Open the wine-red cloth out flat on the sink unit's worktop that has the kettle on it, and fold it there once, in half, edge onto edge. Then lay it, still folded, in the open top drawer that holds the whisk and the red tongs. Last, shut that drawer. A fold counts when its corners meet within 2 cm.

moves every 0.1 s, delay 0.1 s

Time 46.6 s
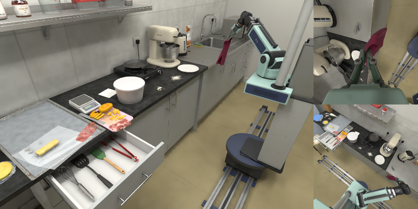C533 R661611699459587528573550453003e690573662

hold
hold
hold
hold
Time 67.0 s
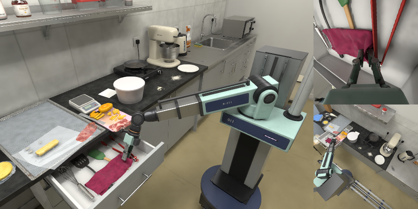C533 R456704428468586459553552568014e499650453

R505485507
R507476509
R508471509
R507468506502497498500
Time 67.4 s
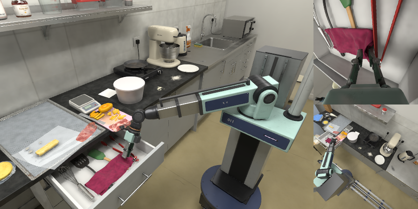C533 R458700430468586460553551568016e500646455

R504467502504494497500
R499468494508489495500
R495470486510486494505
R492477480510483494500
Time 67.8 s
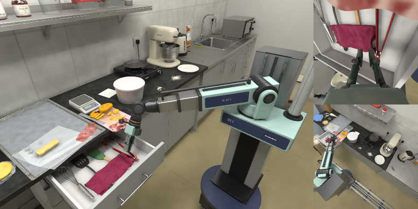C533 R459689431473588461550547573016e500636455

R490487478510481495509
R488495477509480496500
R487499475509480497503
R487500475508481497500
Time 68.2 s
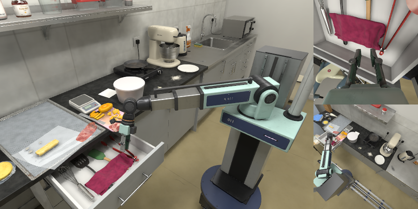C533 R456683424486594468536535587026e489628445

R488501477507483497500
R491501482505487497500
R493501488504491498500
R496500493502495499500
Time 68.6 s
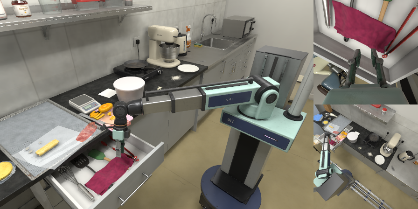C533 R452684417495597474518526595029e480627436

R498500496501497500504
hold
hold
R500500500500500500497
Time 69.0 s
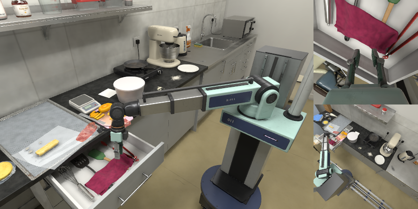C533 R451684415497597476514524596033e478627433

hold
hold
hold
hold
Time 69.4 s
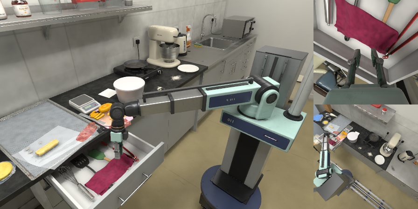C533 R451684415497597476513524596030e478627433

R498501496501497500500
R495502492502493500500
R492505485503488501500
R489507480504484501500
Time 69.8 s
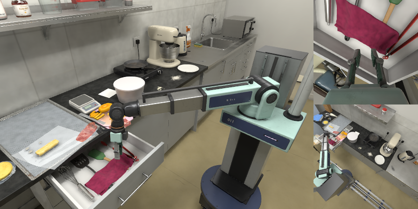C533 R451684414497597477511523597030e477627432

R486508476505480501500
R485508474506478501500
R484509473507477501500
R485509473507477502500
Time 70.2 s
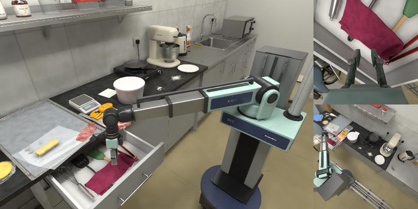C533 R447686406500598482490518598030e471629423

R485509473507476502500
R485509474506476502500
R486509476506477501500
R487510477506479501500
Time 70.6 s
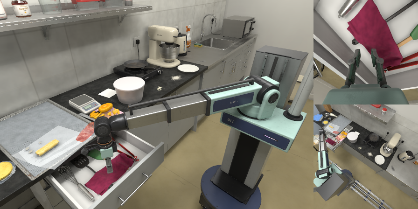C533 R442689397502599490463510592030e464631410

R486512475505480501500
R484515473503480502500
R483518471502479502500
R483520472502478502500
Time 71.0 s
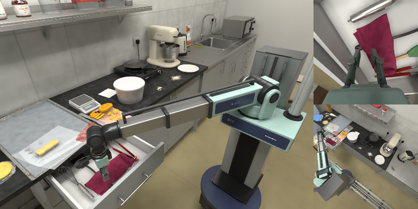C533 R436694388502600497439504579030e458636397

R486519476502481502500
R489515481502485502500
R493510488501490502500
R496505493501494501500
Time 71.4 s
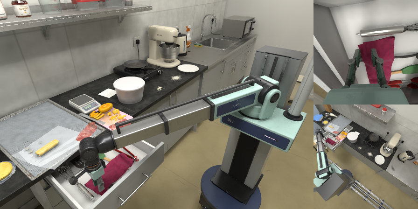C533 R432699380501600499425501566030e455640390

R498503497
R499501498500499500500
hold
hold
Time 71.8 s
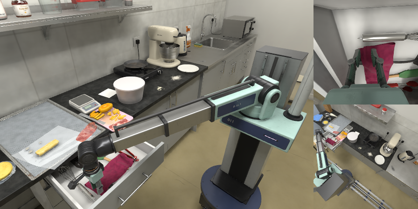C533 R431701379500600500421500562030e454641388

hold
R500501500
R499503501
R499506501
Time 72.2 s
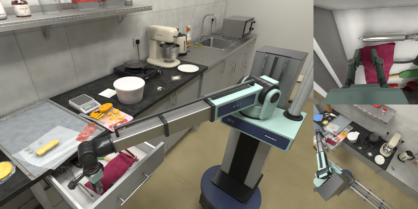C533 R431701379500600500421500562030e454641388

R498507501
R499507501
R499507501
R499507501
